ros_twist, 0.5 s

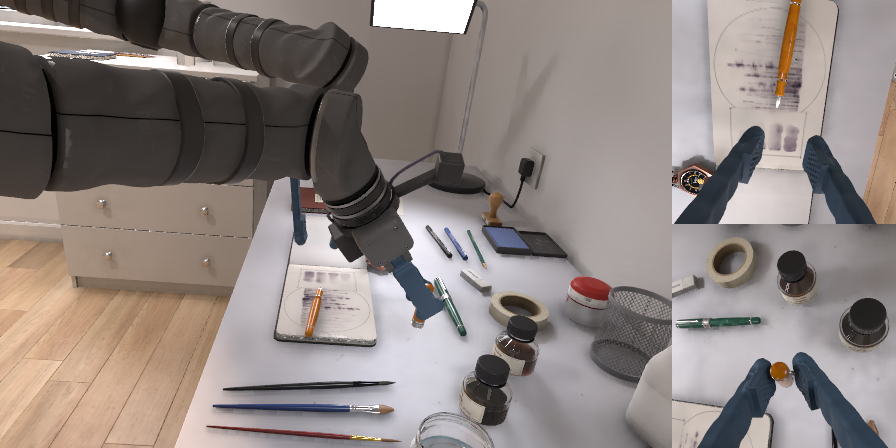R 787 -3 105, 55 24 -80, 20 -97 -15, 17. L 666 172 100, 0 1 -100, -99 14 0, 36. Camera 636 -484 400, 8 92 -39, 100 -5 8

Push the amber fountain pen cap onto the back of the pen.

right_twist: {linear: {x: -0.059, y: -0.071, z: 0.156}, angular: {x: 0.67, y: 0.24, z: 0.01}}
right_gripper: {position: 0.007}
left_twist: {linear: {x: 0.000, y: -0.117, z: -0.069}, angular: {x: 0.00, y: 0.00, z: 0.00}}
left_gripper: {position: 0.036}
